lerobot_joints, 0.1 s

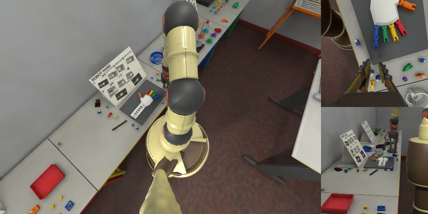R joints 47 14 44 102 3 19 -130, 340 -326 81, 2 1 -100, 98 -17 2, 25. Torso joints 255. Camera 13 142 973, 26 -31 -91, -77 -64 0
{"j1.pos": 47.1, "j2.pos": 14.4, "j3.pos": 43.9, "j4.pos": 102.2, "j5.pos": 3.0, "j6.pos": 19.0, "j7.pos": -130.0, "grip.pos": 19, "t1.pos": 255.0}

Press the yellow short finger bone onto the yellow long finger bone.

{"j1.pos": 51.7, "j2.pos": 16.8, "j3.pos": 42.8, "j4.pos": 98.9, "j5.pos": 1.3, "j6.pos": 21.1, "j7.pos": -136.6, "grip.pos": 21, "t1.pos": 255.0}
